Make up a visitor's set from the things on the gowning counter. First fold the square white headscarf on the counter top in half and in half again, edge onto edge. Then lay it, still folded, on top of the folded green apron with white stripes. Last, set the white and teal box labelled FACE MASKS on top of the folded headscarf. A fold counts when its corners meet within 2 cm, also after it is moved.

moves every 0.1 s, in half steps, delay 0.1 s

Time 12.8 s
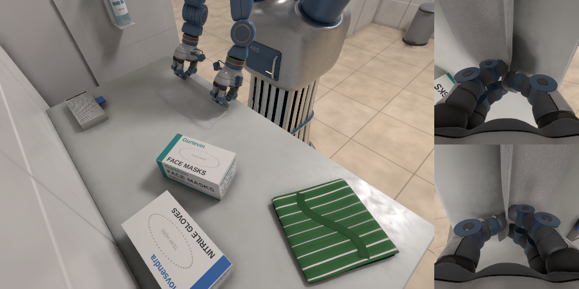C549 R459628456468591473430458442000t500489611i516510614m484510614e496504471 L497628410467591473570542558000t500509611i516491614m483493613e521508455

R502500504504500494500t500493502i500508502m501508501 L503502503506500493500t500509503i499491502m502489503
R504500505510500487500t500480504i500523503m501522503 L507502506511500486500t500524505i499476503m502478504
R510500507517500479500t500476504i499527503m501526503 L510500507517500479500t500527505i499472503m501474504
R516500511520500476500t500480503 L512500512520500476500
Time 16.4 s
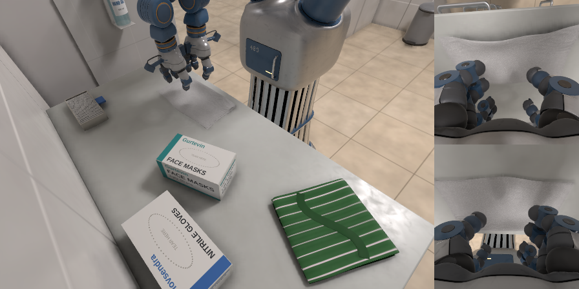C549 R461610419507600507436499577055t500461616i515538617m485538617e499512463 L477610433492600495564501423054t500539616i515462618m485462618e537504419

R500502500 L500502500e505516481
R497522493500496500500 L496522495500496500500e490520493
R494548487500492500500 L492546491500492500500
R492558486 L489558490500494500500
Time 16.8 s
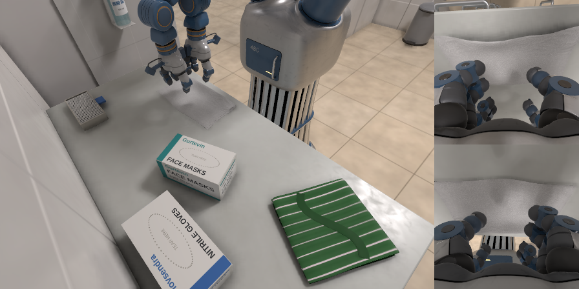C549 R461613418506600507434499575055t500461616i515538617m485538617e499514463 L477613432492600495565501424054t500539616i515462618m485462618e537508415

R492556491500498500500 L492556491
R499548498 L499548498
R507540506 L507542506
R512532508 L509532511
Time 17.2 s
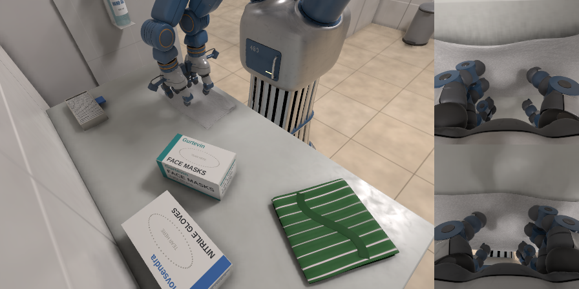C549 R459625416506600507433499574055t500461616i515538617m485538617e496524460 L475625430492600495567501426054t500539616i515462618m485462618e532515416

R513528510 L513528510
R508524509 L510522507
R504518505 L506518504
R501514502 L501514502
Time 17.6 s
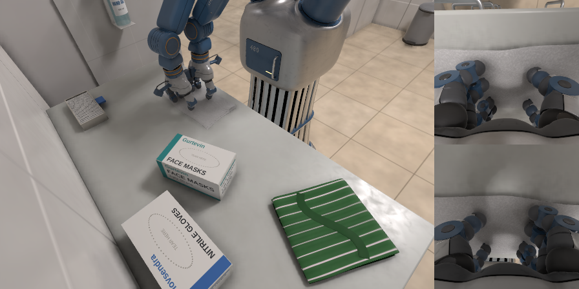C549 R461631418506600507433499574055t500460616i515538617m485538617e497527459 L477631432492600495567501426054t500539616i515463617m485462618e529518417

R501516502 L503516501i500499500
R501518502i500500501 L502516499
L502516499
hold
Rt500500501i501499502 Li501498501
Rt500501501m500498500 Lt500498500i501500501m500503500
Rt500507501i501493501m500492500 Lt500492500i500507501m500508500
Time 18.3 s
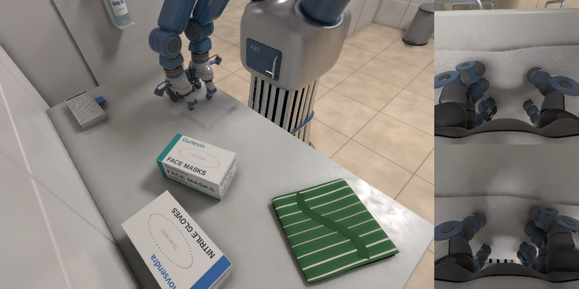C549 R461631418505600506433499574055t500461616i515539617m485538617e497527459 L477631432492600494567501425055t500540616i515463617m485462618e529519418

R502518504t500512500i501489501m500488500 Lt500488500i500511501m500513500
Rt500512500i500498500m500488500
Rt500504499i500497500m500498500 Lt500489500i501498500m500506499
Rt500510496i500490498m500492497 Lt500495500m500504499
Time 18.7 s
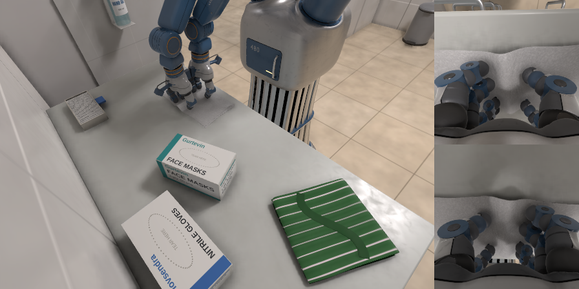C549 R462631418505600506433499574040t500469616i515535617m485528618e497527459 L477631433492600495567502426039t500532616i514468618m485473618e529519418

Rt500516493i500483496m500488495 Lt500497499i501504499m500504499
Rt500517492i500482495m500486494 Lt500492496i501511498m500508497
Rt500513494 Lt500486493i501517495m500513494
R500510500t500507497i501492498m500493497 Lt500484492i501517495m500513494
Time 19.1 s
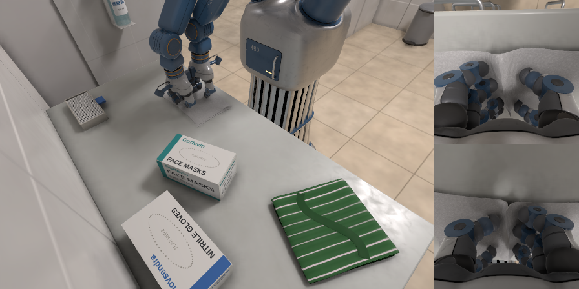C549 R462632418505600507433499574015t500482610i514521613m485518613e497527459 L477631433492600495567502426031t500527614i515469616m485478616e529519418

Rt500503501i501497501m500497500 Lt500488494
Rt500500502i501499502m500499501 Lt500494498i500508499m500506498
Rt500498503i501501502m500501502 Lt500498501i500503501m500502501
Rt500497503i501502502m500502502 Lt500501503i501500502m501500502
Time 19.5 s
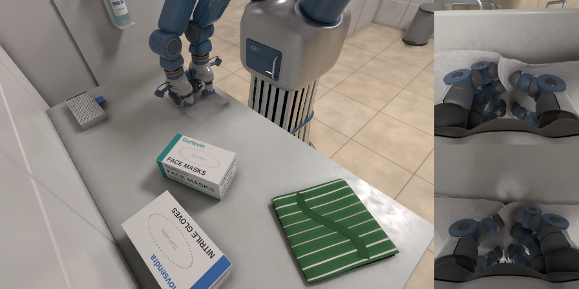C549 R462632418506600507433499574009t500485610i514518613m484515613e497528459 L477632432492600495567502426008t500516609i514483612m484487612e528520417

Rt500496504i501503503 Lt500503503i501497502m501498502
Rt500495503i501504503m500503502 Lt500504504i501497503m501497503
Rt500495503 Lt500503502m501498502
Rt500499501i501500501m500499500 Lt500499500i501501501m500502500
Rt500505498i501496499m500493497 L502508499t500493496i501505498m500508496
R501508502t500508495i501493497m500490495 L502506499t500491495i501507497m500510495
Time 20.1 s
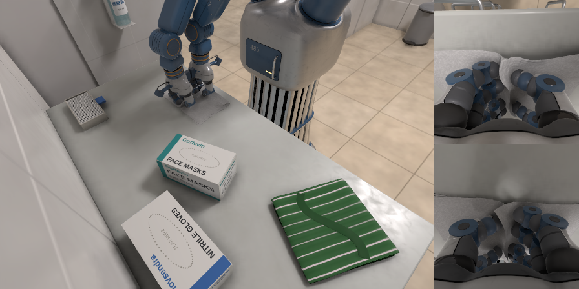C549 R462632418506600507433499574010t500484612i514517613m484517615e497527459 L477632432492600495567502426009t500517612i514483614m485486615e529519418

R501506502i501493498
Rt500507496 L502502499
R498502501t500505498 Lt500494497i501504499m500506497
R498500501i501496499m500495498 L503500501
Rt500506498 Lm500506497
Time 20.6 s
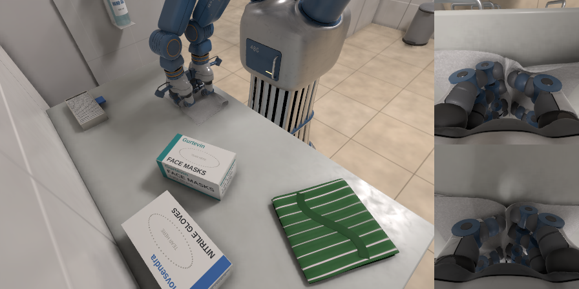C549 R462632418506600507433499574002t500488610i515513612m484512613e497527459 L477632432492600495567501425000t500512610i515488612m485491613e529519418

R498494501t500506497m500494497 L503494501t500494497i501504499
R498480501504500498500t500507496i501495498m500493497 L503480501499498503500m500507496
R498464501506500499500 L500464500498500505500
R499450498506500499500i500494497 L501452502499500507500t500493496i500505498m500507496
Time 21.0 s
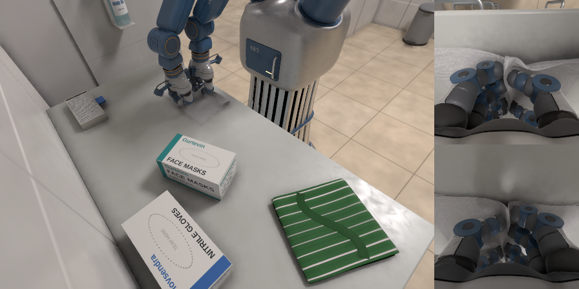C549 R462630418507599509433498574000t500489611i515513613m484511614e497527459 L477629432491599494567502426000t500512611i515488613m485491613e529517418

R501436497508500499500t500507495m500493496 L503436503500500509500
R500420500511500500500 L503420501500502511500m500508496
R498408501512500501500 L503410501504504509500t500492495i500506497
R498404501511502506500i501494497 L504406500508506509500
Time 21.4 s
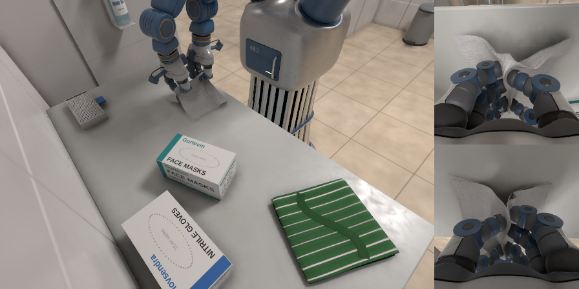C549 R461614418507599515433493574000t500489611i515512613m484511614e499520460 L478614432484599494566507425000t500512611i515488613m485491614e536506418

R500408500510502509500t500507496 L502410499511506510500m500508495
R498416501510502509500m501493496 L501420497510506509500e556470473
R498438501507502506500 L502442499507506506500e541482480
R498470501t500507496 L500472500
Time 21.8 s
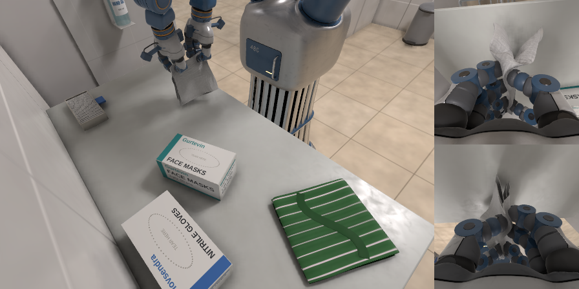C549 R461596418502597522434484574000t500490611i516510613m484510614e504512461 L478596432477597502561517423000t500512612i515488614m485492614e548497413

R500492500503500501500i500496498m500493496 L501494502t500491494
Rm500492496
Ri499495498
Rt500507495 Li500507496m500508494
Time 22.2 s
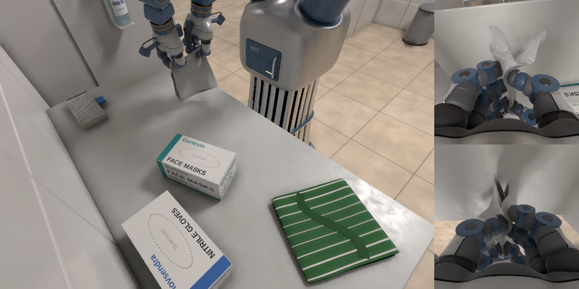C549 R461594418501597524434483573000t500491611i516510613m484510614e505511461 L478594432476597503561517422000t500512612i515488614m484492614e551496412

Rm501492495
Rt500508495m501491495
Ri500495497
R500500500
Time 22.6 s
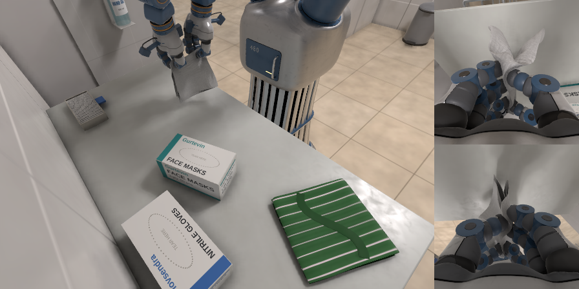C549 R461594418501597524434483573000t500491611i516509613m484509615e505511461 L478594432476597503561517422000t500512612i515488614m484492614e551496412

Ri500494497
Rt500509494
hold
Ri499494496m500490493
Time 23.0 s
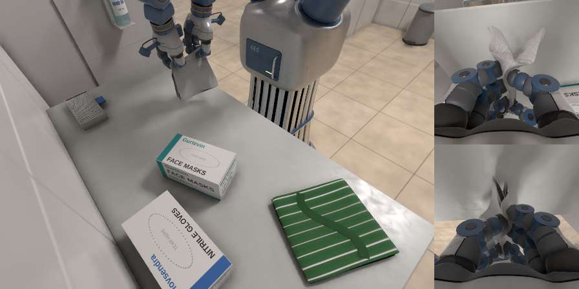C549 R461594418501597524434483573000t500491612i516509613m484509615e505511461 L478594432476597503561517422000t500512612i515488614m484492614e551496412

hold
hold
hold
hold
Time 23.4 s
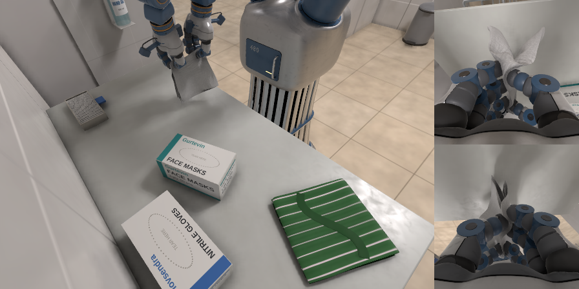C549 R461594418501597524434483573000t500491612i516509614m484509615e505511461 L478594432476597503561517422000t500512612i515488614m484492614e551496412

hold
hold
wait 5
R512520484 L512520484
R526542465 L528542464
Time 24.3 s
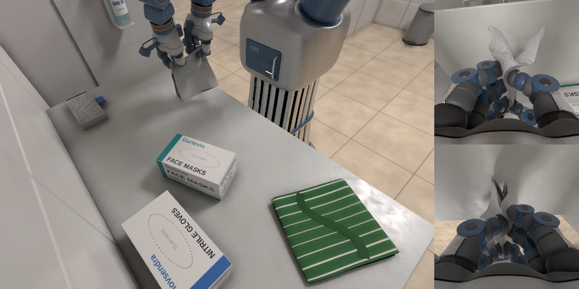C549 R461594418501597524435483574000t500491612i516509614m484509615e505511461 L478594432476597503561517422000t500512612i515488614m484492614e551496412

R540552446496500500500 L540552446497498497500
R548550435489502500500 L548550435494498496500m500508495
R552544434485502500500 L554544433491498495500
R555538432485502500500 L555540432489498494500
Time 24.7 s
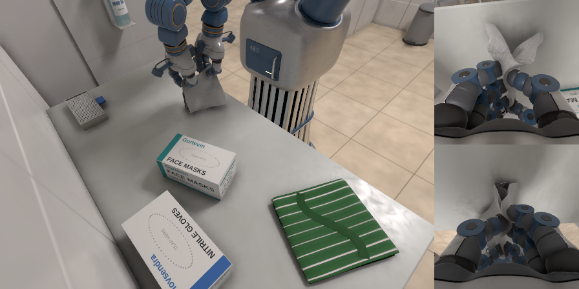C549 R470605405501598519435486575000t500491612i516509614m484509615e508520456 L487605419478598500562514423000t500512612i515488614m484492614e553498408

R556536429483502501500 L555538430489498494500
R557536431480500500500 L558538429488496492500
R558534433480500498500m500490494 L559536430485496491500e509504490
R561532434479500496500 L561532434483498492500e506504493
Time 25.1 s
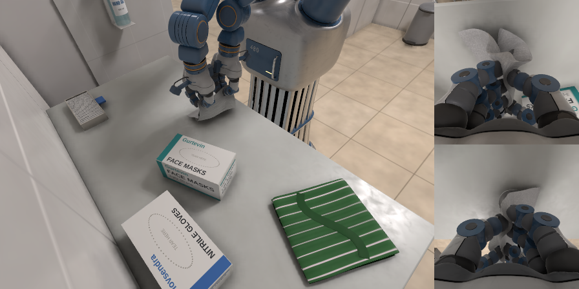C549 R483613390502600506435497576000t500491612i516509614m484509615e513528451 L499614404484598491564503423000t500512612i515488614m484492614e556499405

R563528433477502497500 L563528433483498492500e505502496
R563522435477502497500 L564522433482496493500e505500496
R565514434477504493500t500510493 L566516432480498489500
R565508434477506488500 L569510433479500487500
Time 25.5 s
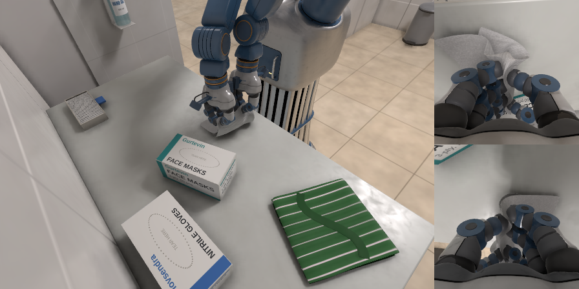C549 R497619376505599490437511577000t500491612i516509614m484509615e518534449 L513620389490597478565490425000t500512612i515488614m484492614e557500403

R566506436477506488500 L569504433477500488500
R566502436477506488500i500493496 L568500431477502488500
R564500437477508486500 L568500431477506486500
R563500440477512486500 L568500431477508486500
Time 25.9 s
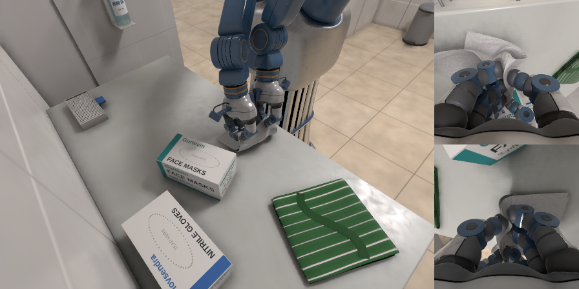C549 R511620362513595473442530576000t500491612i516509614m484509615e521540447 L528621374499593462562471427000t500512612i515488614m484492614e559500402

R559498441477516486500 L567498429477510486500
R558494442474520485500m501490493 L565494430477512486500
R552494444473520488500 L561494430475514487500
R547494447473520488500 L555492432475516489500
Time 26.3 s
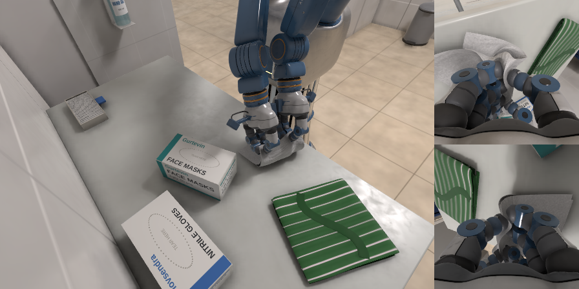C549 R524620349518587454456549575000t500491612i516508614m484509615e526546446 L543621358504584447552453429000t500512612i515488614m484492614e564501399

R541492449475520489500 L549492437476516491500
R535492454476520491500 L542492440476514491500
R527492462480516494500 L533494451479512492500
R522494471484512494500 L526494465485510496500
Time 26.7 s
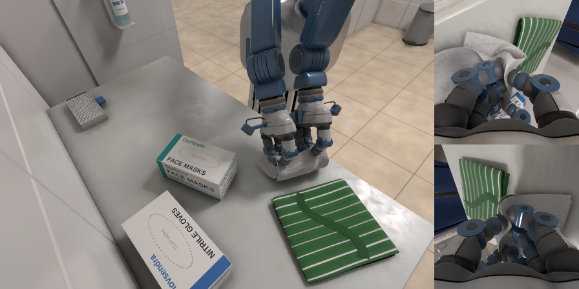C549 R533618338516576437472565570000t500491612i516508614m484509615e530551445 L553619344503573432540437433000t500512612i515488614m484492614e569505394

R511496484 L514496483492506497500
R503500497497502499500 L504496494
L500498500
hold
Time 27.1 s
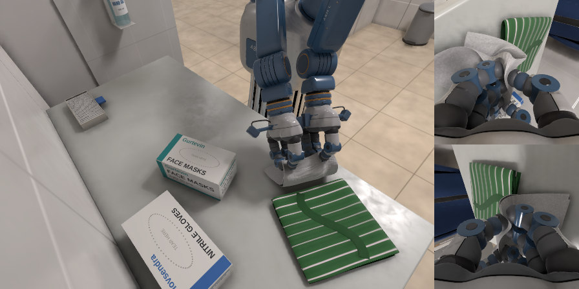C549 R535618335515572432476569568000t500491612i516508614m485509615e532555446 L555619341502570428535433435000t500512612i515488614m484492614e571506393

Lm500509494
hold
hold
L501498502
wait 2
Ri499494496m500490494
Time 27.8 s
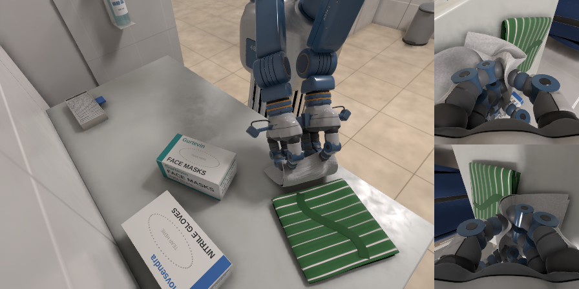C549 R535618335515572432476569568000t500491612i516508614m484509615e532555446 L555619341502570428536433435000t500512612i515488614m484492614e571506393

R500498500t500503497i499500499m500497497
Rt500490501i499511502m500509501
R501498502t500482503i499517503m501516502 L503500501
Rt500482503i499516503m501516502
Rt500485503i500514503m501515502
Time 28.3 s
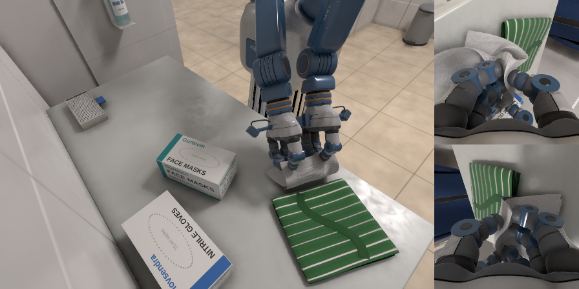C549 R535618335515572432476569568013t500481614i515517615m485517616e532554445 L556619341502570428536433435000t500512612i515488614m484492614e571506392

Rm500509501
Ri500505501
Rt500498500
R499498503
